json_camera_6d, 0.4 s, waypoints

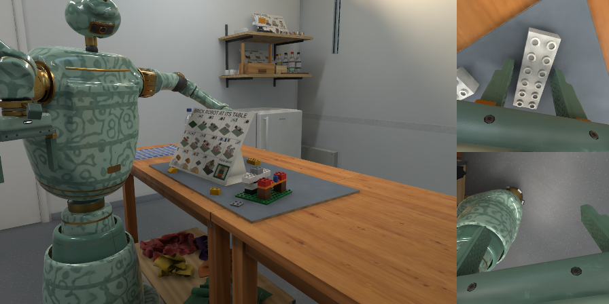R -440 40 738, 1 98 20, -46 18 -87, 110. L -15 2 1771, 2 98 20, 99 1 -16, 45. Base. Camera 386, -1 -98 -20
{"right": {"position": [-0.440, 0.040, 0.738], "rotation": [0.886, 0.081, -0.457, -0.464, 0.184, -0.867], "gripper": 0.110}, "left": {"position": [-0.015, 0.002, 1.771], "rotation": [0.159, -0.199, 0.967, 0.987, 0.013, -0.160], "gripper": 0.045}, "base": [0.000, 0.000, 0.000]}

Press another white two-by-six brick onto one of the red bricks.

{"right": {"position": [-0.440, 0.040, 0.738], "rotation": [0.886, 0.081, -0.457, -0.464, 0.184, -0.867], "gripper": 0.110}, "left": {"position": [-0.015, 0.002, 1.772], "rotation": [0.159, -0.200, 0.967, 0.987, 0.013, -0.160], "gripper": 0.030}, "base": [0.000, 0.000, 0.000]}
